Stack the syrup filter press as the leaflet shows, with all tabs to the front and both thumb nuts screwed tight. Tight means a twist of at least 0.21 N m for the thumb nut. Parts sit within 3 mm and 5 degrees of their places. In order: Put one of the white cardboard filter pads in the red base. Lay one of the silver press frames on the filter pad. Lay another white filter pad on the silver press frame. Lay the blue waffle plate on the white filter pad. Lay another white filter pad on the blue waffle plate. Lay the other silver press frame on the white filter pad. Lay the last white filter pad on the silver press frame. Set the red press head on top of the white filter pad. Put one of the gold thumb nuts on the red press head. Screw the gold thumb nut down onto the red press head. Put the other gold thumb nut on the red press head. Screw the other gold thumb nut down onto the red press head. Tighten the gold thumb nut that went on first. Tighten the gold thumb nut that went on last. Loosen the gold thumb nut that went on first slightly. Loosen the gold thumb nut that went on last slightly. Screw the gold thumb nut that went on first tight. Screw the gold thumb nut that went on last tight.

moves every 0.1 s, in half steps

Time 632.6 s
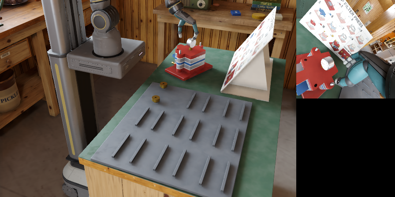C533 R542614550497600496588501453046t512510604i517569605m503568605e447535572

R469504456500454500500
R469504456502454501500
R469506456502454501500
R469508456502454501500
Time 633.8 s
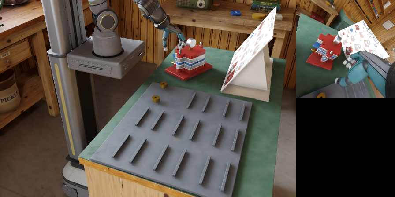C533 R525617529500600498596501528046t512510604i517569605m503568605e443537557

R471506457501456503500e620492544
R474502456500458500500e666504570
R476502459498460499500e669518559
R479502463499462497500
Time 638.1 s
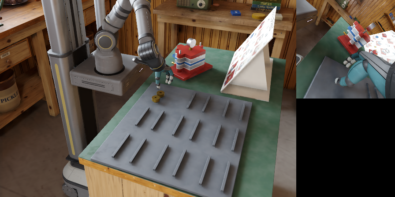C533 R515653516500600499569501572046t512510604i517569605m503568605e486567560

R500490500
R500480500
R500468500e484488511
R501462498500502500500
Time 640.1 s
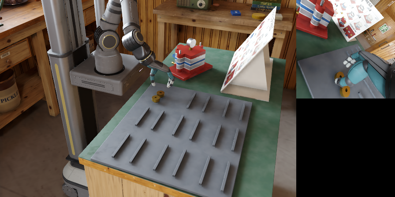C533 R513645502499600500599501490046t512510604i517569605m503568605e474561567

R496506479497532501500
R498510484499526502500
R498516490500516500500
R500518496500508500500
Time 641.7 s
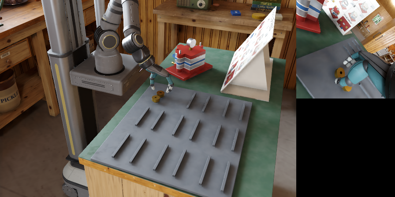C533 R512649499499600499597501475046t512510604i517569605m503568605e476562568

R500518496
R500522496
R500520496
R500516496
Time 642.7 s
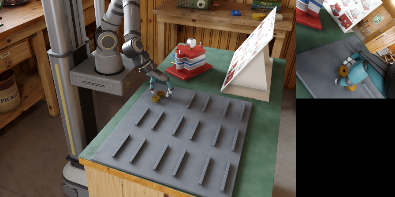C533 R512653499499600499597501475045t512510604i517568605m503568605e478563565

Rt500506500m500495500
Rt500505500i500495500m500495500
Rt500504500i500495500m500495500
Rt500504500i500495500m500495500
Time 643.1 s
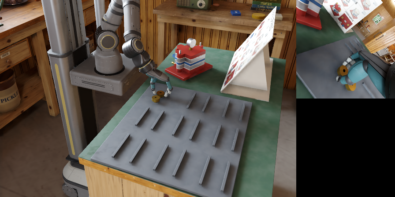C533 R512653499499600499597501475033t513517605i517562605m503562605e478563565

Rt500504500i500495500m500495500
Rt500504500i500495500m500495500
Rt500504500i500495500m500494500
Rt500504499i500498499m500499499
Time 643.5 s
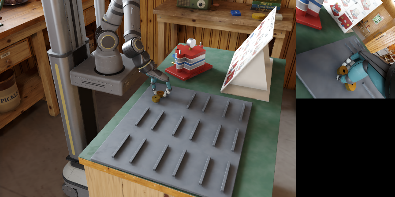C533 R512653499499600499597501475026t513519605i517558605m503558606e478563565

Rt501512497i500494498m500497498
Rt502520494i500490497m500495497
Rt502520494i500489497m500493498
Rt501520494i500488496m500492497
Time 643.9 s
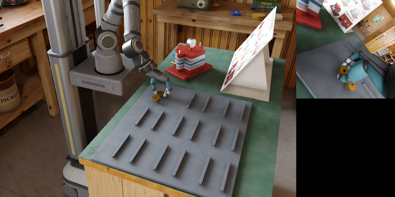C533 R512653499499600499597501475023t513521604i518557605m503558605e478563565

hold
Rm501491497
Ri499489497
hold
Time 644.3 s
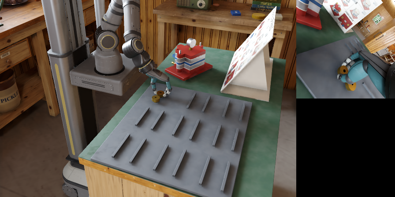C533 R512653499499600499597501475023t513521604i518556604m503557605e478563565

hold
R499490497
R499480497
R498464499
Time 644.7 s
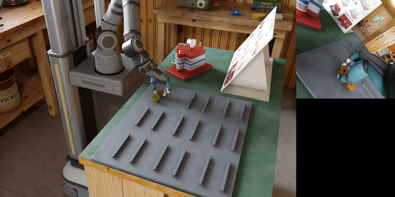C533 R512652498499600499597501475023t513521604i518556605m503557605e477563566

R499452502
R502436505500498500500e486494533
R509428510500492500500
R518428523500480500500
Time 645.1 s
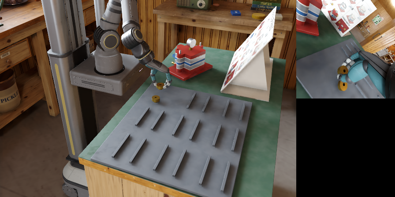C533 R512644499499600499597501476023t513521604i518556605m503557605e474561571

R525432537500468500500
R531440549502460501500
R533446554502458501500
R533452558502456501500
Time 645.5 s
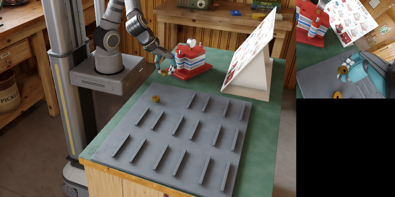C533 R517631507499600498600501497023t513521604i518556605m503557605e474562576

R533452560500456500500
R535452559501454498500
R538454558503454499500
R539454556502454501500
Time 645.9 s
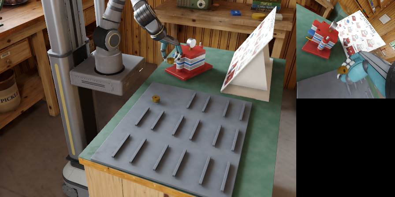C533 R523623517499600498597501524023t513521604i518556605m503557605e473562579

R539452556502456501500
R536454557500456500500
R532456556501456498500
R531462555501454498500
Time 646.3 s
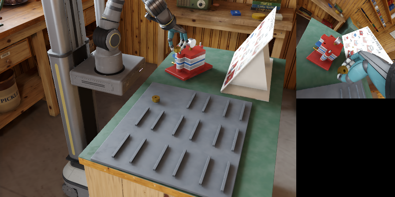C533 R529615527499600498588502548023t513521604i518556605m503557605e472562580

R529468552503454499500
R534476552502456501500
R537482551502456501500e502498477
R539486550500456500500
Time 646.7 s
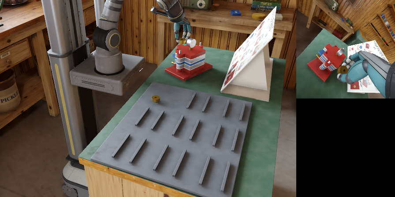C533 R535610536500600498572501570023t513521604i518556605m503557605e470561576

R541488551500456500500
R541492551500456500500
R541496551500456500500
R539500550501454498500
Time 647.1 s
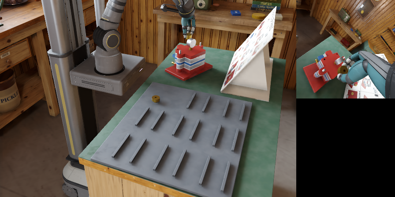C533 R542609545500600498551502586023t513521604i518556605m503557605e476562575

R539502550503454499500
R537502549503456499500
R538502552502456501500
R539500550500456500500
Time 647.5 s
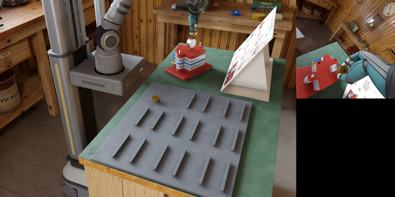C533 R547609553501600499529501596022t513521604i518556605m503557605e484566575

R539498550500456500500
R540498548500456500500e542526490
R537498549500456500500
R535498546503460499500e535526480
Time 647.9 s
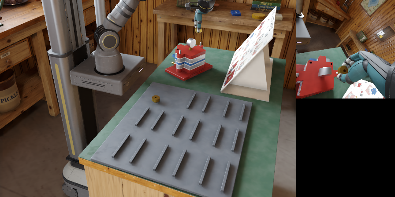C533 R555609563501600498499502600022t513521604i518556605m503557605e492571574

R529502539503464499500
R522516529503474499500e522520484
R517532521500482500500
R510538513500490500500
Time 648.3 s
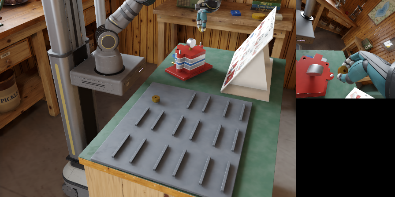C533 R559611569501600499481501598022t513521604i518556605m503557605e497575572

R504538506
R500532500
R499526497
R499516497
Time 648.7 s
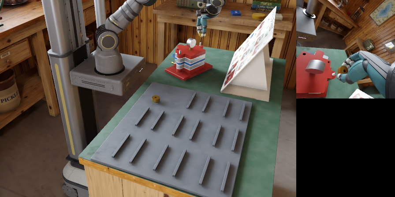C533 R560617569501600499479501598022t513521604i518556605m503557605e497576573

hold
hold
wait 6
R498500499
R498506499
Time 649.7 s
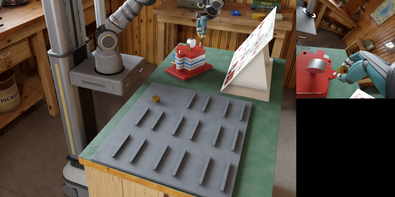C533 R560619569501600499479501598022t513521604i518556605m503557605e497576573

R497512501
R497516501
R497516501
R497516501
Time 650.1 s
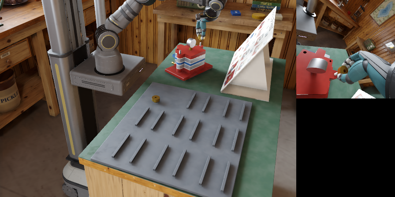C533 R560621570501600499479501598022t513521604i518556605m503557605e497575573

R498514499
R498512499
hold
hold
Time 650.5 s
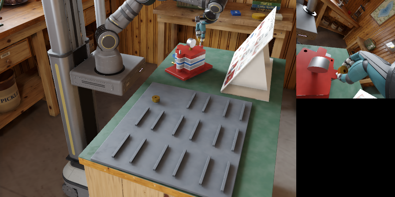C533 R559623570501600499479501598022t513521604i518556605m503557605e497575574

hold
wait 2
R499502497
R501506498
R501510498
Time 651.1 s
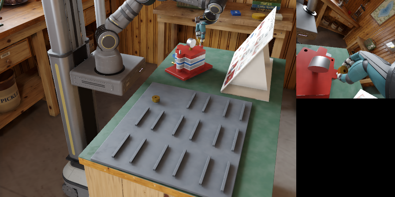C533 R559624570501600499479501598022t513521604i518556605m503557605e497575574

R501510498
hold
hold
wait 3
R498502499
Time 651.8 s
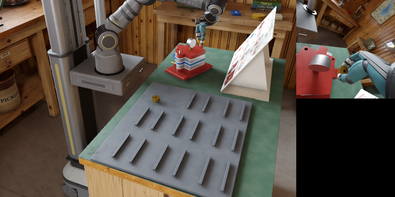C533 R560626570501600499479501598022t513521604i518556605m503557605e497576574

R498506499
hold
hold
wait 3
R501502498
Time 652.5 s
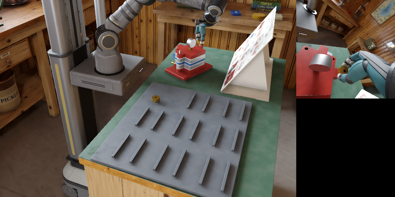C533 R559627570501600499479501598022t513521604i518556605m503557605e497576574

R502506496
hold
hold
hold
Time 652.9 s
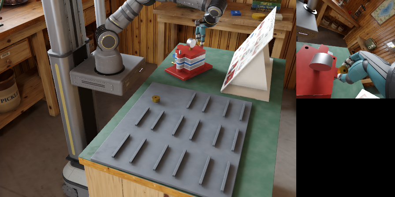C533 R560628570501600499479501598022t513522604i518556605m503557605e497576574

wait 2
R501500498500508500500
R501500498500516500500
R499502497500530500500
R499502497500540500500
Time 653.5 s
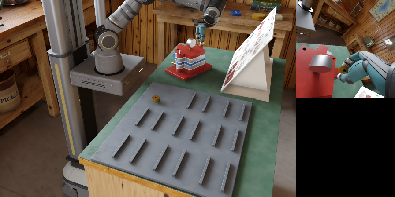C533 R560628570501600499487501599022t513522604i518556605m503557605e496575574

R499504497500546500500
R499504497500548500500
R501504498500548500500
R501504498500548500500
